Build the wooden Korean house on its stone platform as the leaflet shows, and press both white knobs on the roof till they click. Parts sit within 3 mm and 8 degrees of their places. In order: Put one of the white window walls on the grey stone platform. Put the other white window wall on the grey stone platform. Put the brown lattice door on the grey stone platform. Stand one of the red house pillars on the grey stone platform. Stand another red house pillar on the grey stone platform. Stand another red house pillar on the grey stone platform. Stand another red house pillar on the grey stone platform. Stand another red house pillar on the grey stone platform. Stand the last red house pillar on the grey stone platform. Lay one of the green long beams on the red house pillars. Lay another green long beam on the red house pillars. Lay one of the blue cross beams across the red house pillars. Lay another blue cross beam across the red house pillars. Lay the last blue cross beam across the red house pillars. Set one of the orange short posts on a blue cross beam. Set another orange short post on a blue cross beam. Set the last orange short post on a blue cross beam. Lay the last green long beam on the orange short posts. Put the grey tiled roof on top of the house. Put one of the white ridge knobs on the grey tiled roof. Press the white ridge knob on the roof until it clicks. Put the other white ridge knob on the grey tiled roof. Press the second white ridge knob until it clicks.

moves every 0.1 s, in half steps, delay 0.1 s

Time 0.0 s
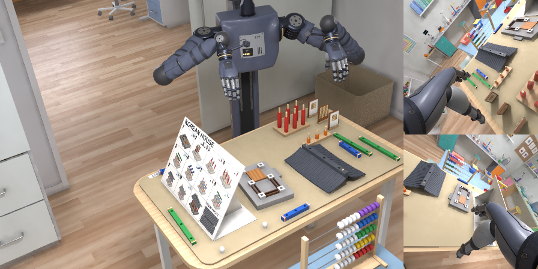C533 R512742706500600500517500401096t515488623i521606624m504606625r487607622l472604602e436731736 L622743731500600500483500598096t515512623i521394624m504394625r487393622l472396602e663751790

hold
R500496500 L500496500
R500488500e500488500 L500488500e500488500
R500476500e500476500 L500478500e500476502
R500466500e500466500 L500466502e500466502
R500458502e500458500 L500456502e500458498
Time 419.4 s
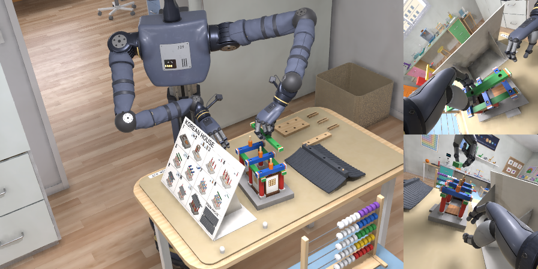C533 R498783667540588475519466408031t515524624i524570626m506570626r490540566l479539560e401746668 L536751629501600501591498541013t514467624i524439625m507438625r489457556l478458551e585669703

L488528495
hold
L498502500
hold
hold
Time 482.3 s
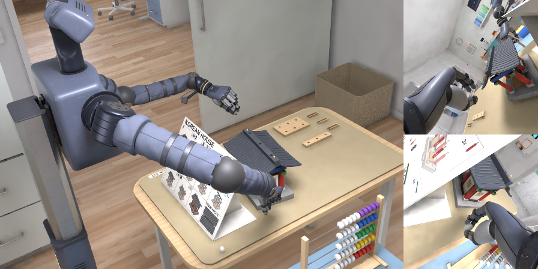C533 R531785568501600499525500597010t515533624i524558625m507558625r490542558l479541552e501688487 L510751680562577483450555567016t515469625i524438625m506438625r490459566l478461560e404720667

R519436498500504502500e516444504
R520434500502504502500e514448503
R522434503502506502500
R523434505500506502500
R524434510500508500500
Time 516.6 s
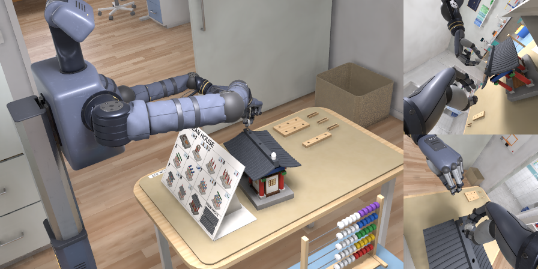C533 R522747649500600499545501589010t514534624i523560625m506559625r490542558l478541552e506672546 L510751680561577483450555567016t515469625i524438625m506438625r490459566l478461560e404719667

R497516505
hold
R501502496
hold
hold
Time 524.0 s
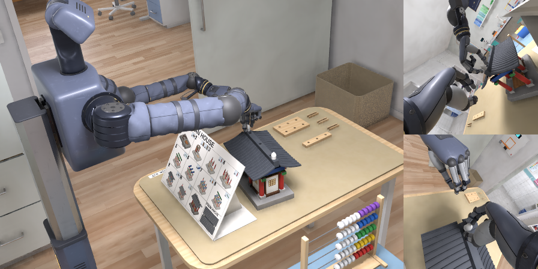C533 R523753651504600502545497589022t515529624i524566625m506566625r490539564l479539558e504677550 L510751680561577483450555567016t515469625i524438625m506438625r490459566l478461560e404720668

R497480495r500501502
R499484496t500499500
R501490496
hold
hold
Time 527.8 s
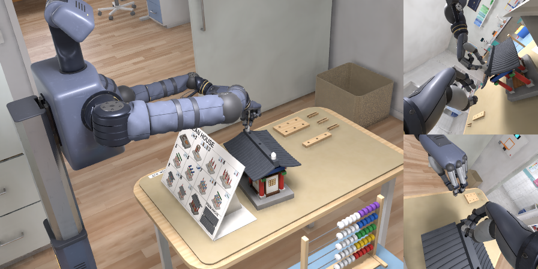C533 R522750651504600502545497589004t515538624i524557625m506556625r490540566l478539559e505675549 L510751680561577483450555567016t515469625i524438625m506438625r490459566l478461560e404719667

R503506497t499499500i500500501
hold
R502508498
Ri500499500m500499499
R503508497t500501500
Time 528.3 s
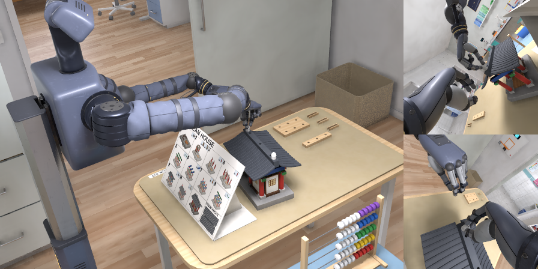C533 R522750651504600502545497589005t514537624i524556625m506557625r490540566l478539559e505675549 L510751680562577483450555567016t515469625i524438625m506438625r490459566l478461560e404719667

Rt501501500m501499500
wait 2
Rm500499500
Rt500493500i500509501m500508500
R501504496t500489499i499514500m500512499
R501500496t500488500i500515500m500512500
Rt500494500i499506500m499505501
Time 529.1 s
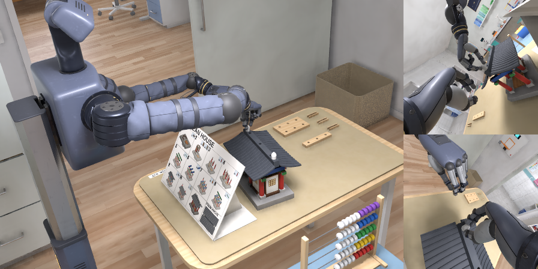C533 R522751651504600502545497589016t515531624i524563626m507563625r490540566l478539559e505675549 L510751680562577483450555567016t515469625i524438625m506438625r490459566l478461560e404719667

R503502497t500499500i500499500m499500501
R500510498
R498514498
R498514498t500501500
R500512498
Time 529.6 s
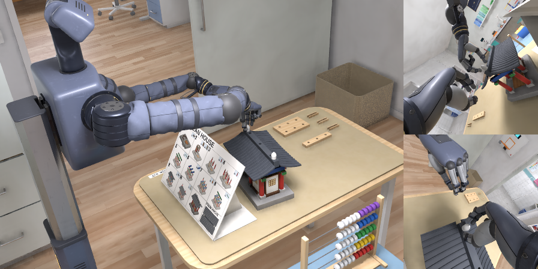C533 R522751651504600502545497589026t515526624i523567625m506567626r490540566l478539559e504676549 L510751680562577483450555567016t515469625i524438625m506438625r490459566l478461560e404719667

R500510498
hold
hold
R501502496
hold
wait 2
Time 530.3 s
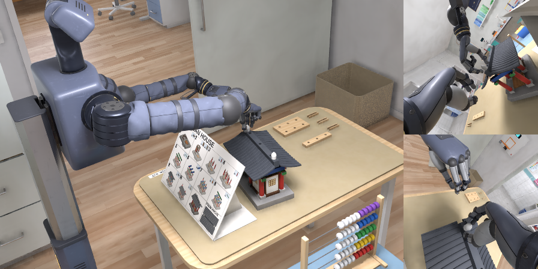C533 R522753651504600502545497589025t515527624i523567625m506567626r490540566l478539559e504677550 L510751680561577483450555567016t515469625i524438625m506438625r490459566l478461560e404719667

hold
R500504498t500504500i500496500m500495500
Ri500495500m500494500
Rt500504500i500495500m500494500
Rt500504500i500494500m500495500
hold
Rt500504500
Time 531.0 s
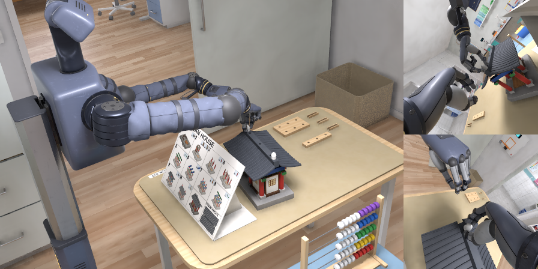C533 R522753651504600502545497589014t515532624i524561626m506560626r490540566l478539559e504677550 L510751680561577483450555567016t515469625i524438625m506438625r490459566l478461560e404719667

Rt500503499i500498499m500498499r500500499
Rt501506498i499497498m500496498r500500497l501500497
hold
R503500497t501508498i499495499m500495498r500500497
Rr500500497l500500498
R503498497l500500498
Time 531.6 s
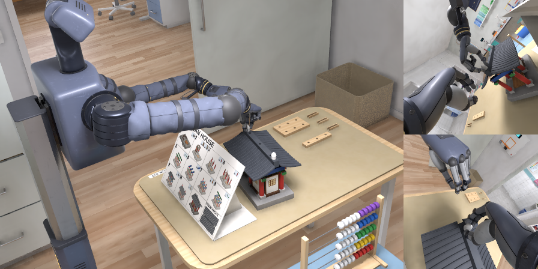C533 R522753652504600502545497589011t515533624i524560625m506558625r490540563l479539556e504677550 L510751680561577483450555567016t515469625i524438625m506438625r490459566l478461560e404719667

R501498496r500500497l500500498
R501498496r500500497l500501498
hold
hold
Rr500501499l500501499
hold
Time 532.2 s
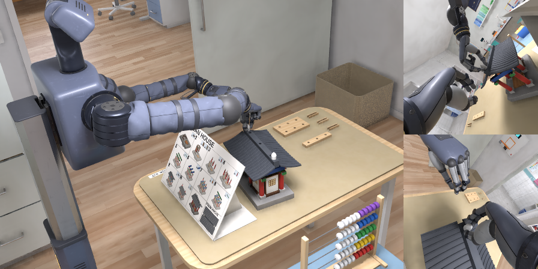C533 R522753651504600502545497589011t515532624i524559626m506558625r490540559l479540553e504677550 L510751680561577483450555567016t515469625i524438625m506438625r490459566l478461560e404719667

hold
R500504498r500501499
hold
R500504498
hold
R500504498
hold
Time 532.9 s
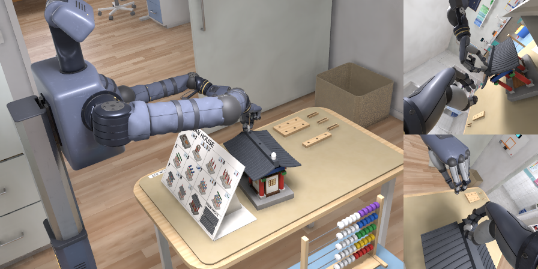C533 R522753652504600502545497589011t515532624i524559626m506558625r490542558l478541553e504677550 L510751680561577483450555567016t515469625i524438625m506438625r490459566l478461560e404719667

R501502496t500506499i500497499m500497499
Rt500502500i500499500m500499500
Rt500499500i500501500m500501500
Rt500498500i500502500m500502500
Rt500497500i500504500m500504500
Rt500496500i500505500m500505500
Rt500493500i500509500m500510500r500500503l500499502
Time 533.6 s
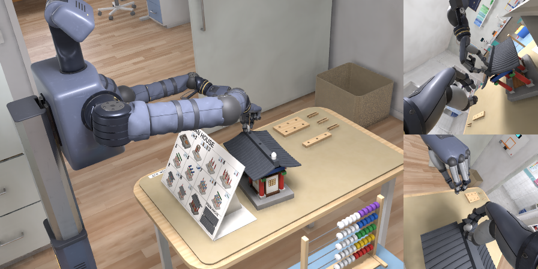C533 R522753652504600502545497589017t515530625i524562626m506561626r490542558l478541553e504677550 L510751680561577483450555567016t515469625i524438625m506438625r490459566l478461560e404719667

Rt500495500r500499504l501498503
Rl501497503
Rl501498503
Rr500500502l500500502
Rl500500502
Rr500500502
Ri500499500r500500502l500500502
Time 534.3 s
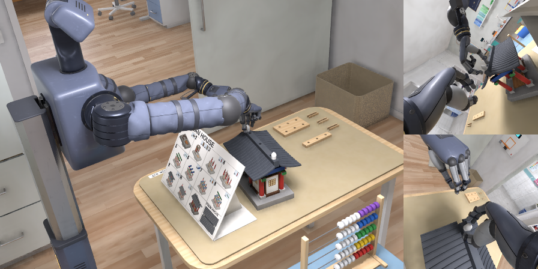C533 R522753652504600502545497589031t515524625i524570626m506570626r490541563l479538558e504677550 L510751680561577483450555567016t515469625i524438625m506438625r490459566l478461560e404719667

hold
Rr500500502
Rl500501501
R500498498 L498500498
R500480498 L492492500
R498456498 L483484502t500504500i500496500m500497500
R497434495e498456518 L474474504t500512500i500488500m500488500
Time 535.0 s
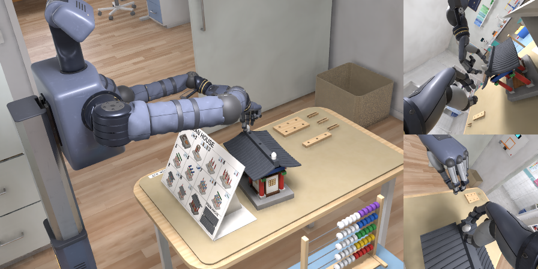C533 R523750652504600502545497589031t515524625i524569626m506570626r490541566l479539560e504676550 L509750681561577483450555567016t515469625i524438625m506437625r490459566l478461560e403719668

R496420491t500497500i500503500m500503500e500446516 L468468505t500520500i500480500m500480500
R499416475t500488500i500512500m500511500 L466466507t500525500i500475500m500475500
R501420459500500500500t500480500i500520500m500519500 L468466507t500527500i500473500m500474500
R505432442t500475500i500525500m500524500 L470468508t501523499i500475499m500475500
R506444430t500475498i499522499m500526499 L468468507t501517498
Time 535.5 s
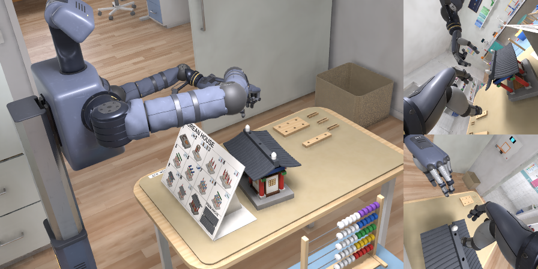C533 R522729646504600502545496589060t515510625i524585626m506584626r490541566l479539560e508664542 L500741684562577483450555567079t514500625i524405626m506406626r490459566l478461560e394720672

R505452423t500482498e507460461 L466468507
R504460419i500509498e504462456 L465468509
R503470415e502472453 L467466509e462486524
R503478415e500480453 L470468508
R505486431e498482471 L478472505
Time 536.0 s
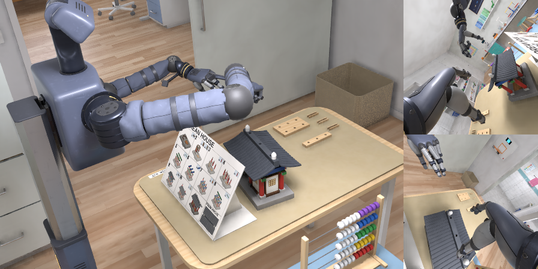C533 R522717625504600502545496589096t515488623i524605624m506606625r490541566l479539560e511655520 L491732686562577483450555567096t516512623i524394624m506394626r490459566l478461560e385719676

R507496452 L487486501
R505500477 L496494501
R504502493 L500500500
hold
hold
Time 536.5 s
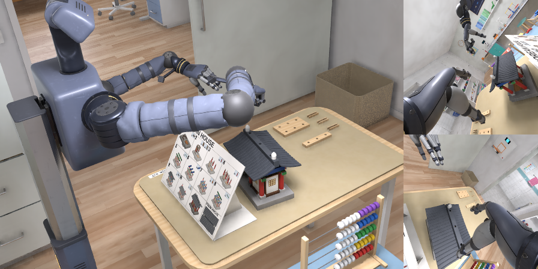C533 R523716617504600502545496589096t515488623i524606624m506606625r490541566l479539560e510654510 L488728688562577483450555567096t516512623i524394624m506394626r490459566l478461560e381717678

hold
hold
R503502497
R503502497 L503502497
hold
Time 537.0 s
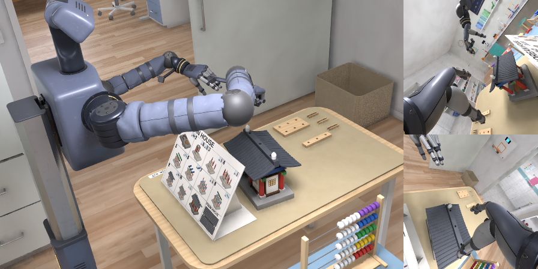C533 R523716617504600502545496589096t515488623i524606624m506606625r490541566l479539560e510654510 L488728687562577483450555567096t516512623i524394624m506394626r490459566l478461560e381717678

hold
hold
hold
hold
hold
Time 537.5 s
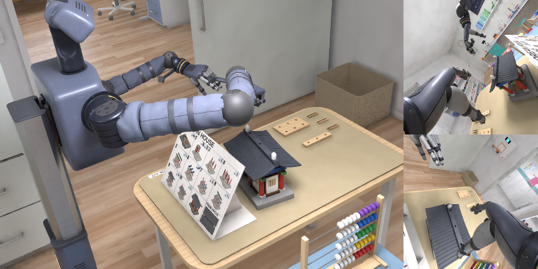C533 R523716617504600502545496589096t515488623i524606624m506606625r490541566l479539560e510654510 L489728687562577483450555567096t516512623i524394624m506394626r490459566l478461560e382717678

L501502496
hold
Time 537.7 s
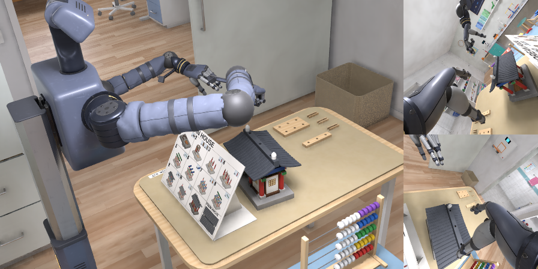C533 R523716617504600502545496589096t515488623i524606624m506606625r490541566l479539560e510654510 L489728687562577483450555567096t516512623i524394624m506394626r490459566l478461560e382717678

hold
R503502497
hold
hold
hold
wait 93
done
